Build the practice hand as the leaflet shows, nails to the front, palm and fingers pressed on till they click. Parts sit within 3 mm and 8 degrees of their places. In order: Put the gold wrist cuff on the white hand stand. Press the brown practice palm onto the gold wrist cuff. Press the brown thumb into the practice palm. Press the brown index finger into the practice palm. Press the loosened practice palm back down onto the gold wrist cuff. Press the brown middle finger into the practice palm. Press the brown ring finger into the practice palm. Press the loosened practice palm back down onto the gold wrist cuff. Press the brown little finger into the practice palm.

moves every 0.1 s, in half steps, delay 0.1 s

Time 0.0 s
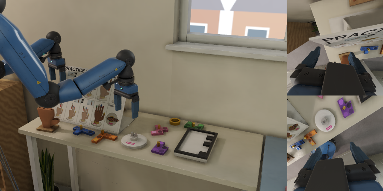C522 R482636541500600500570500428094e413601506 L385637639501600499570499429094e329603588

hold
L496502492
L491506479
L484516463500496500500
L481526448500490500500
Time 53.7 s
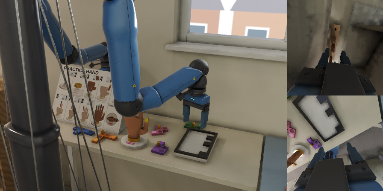C522 R551642528501600500571500429074e487598483 L450654655505600496460498408039e414583584

R502500499 L493514508
hold
hold
hold
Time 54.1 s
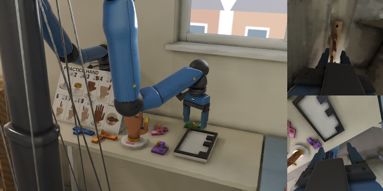C522 R551642528500600500571500429074e487598483 L448657656505600496460499408039e413582586

L501512502502498499500
L504528505500496497500
L504546505
L502558503
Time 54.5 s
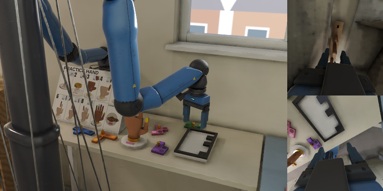C522 R551642528501600500571500429074e487598483 L449661657506600496462499408039e413582587

L502550499
L502532499
L500514500
hold
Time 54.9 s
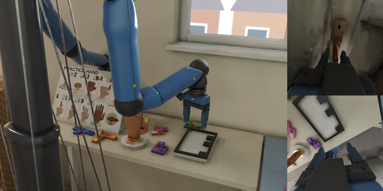C522 R551642528501600500571500429074e487598483 L449671657506600496462499408039e416577593

hold
L499500498500500500462
hold
hold
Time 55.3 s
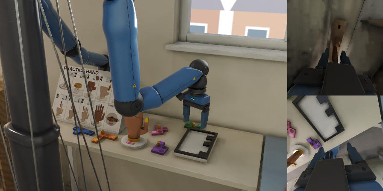C522 R551642528501600500571500429074e487598483 L449671657507600496462499408038e416577593

hold
hold
hold
L500496500
L501486502
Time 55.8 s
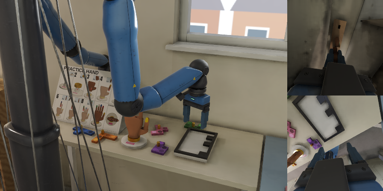C522 R551642528501600500571500429074e487598483 L449671657507600496462499408014e416577593

L501472502
L499456498
L498442494
L495424484
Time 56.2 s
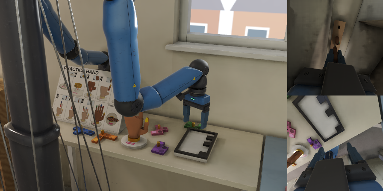C522 R551642528500600500571500429074e487598483 L449665657507600497462499408014e414580589

L499410473
L525418463
L553436457
L578458453
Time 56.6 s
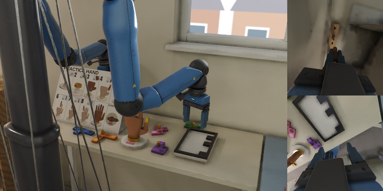C522 R551642528501600500571500429074e487598483 L451647652507600497462500408014e412586581

L595472453
L604478451500500500500
L604478445
L602476442
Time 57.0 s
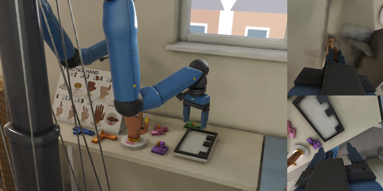C522 R551642528501600500571500429074e487598483 L470640641506600497462500408014e420585577

L598474443
L589472435
L576476422
L550484407
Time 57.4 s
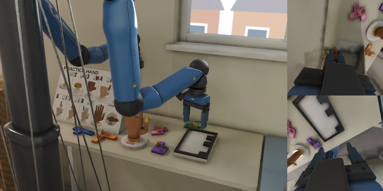C522 R551642528501600500571500429074e487598483 L492635627506600497462500408014e430583574

L520492391
L499496383
L485500381
L480502385
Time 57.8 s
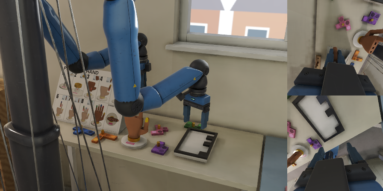C522 R551642528500600500571500429074e487598483 L498632604506600497462500408014e428588562

L479502387
L482502388
L483502389
L486504405498502501500
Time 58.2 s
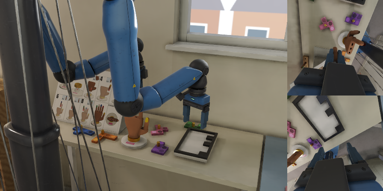C522 R551642528500600500571500429074e487598483 L494632578507600497462500408014e418594549

L489508426
L492518456
L496526485
L499518498
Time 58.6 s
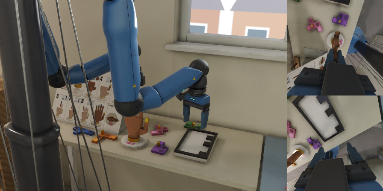C522 R551642528501600500571500429074e487598483 L491634561506600497461500408014e412596544

L500506500
hold
hold
hold
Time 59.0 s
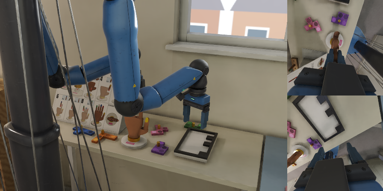C522 R551642528500600500571500429074e487598483 L491637561506600497461499408014e411596544

hold
hold
L503504500
L503508500
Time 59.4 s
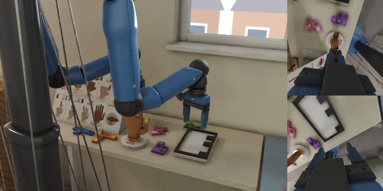C522 R551642528501600500571500429074e487598483 L491637561506600497461499408014e411596544

L502508499
L500508500
L500508500
L500508500
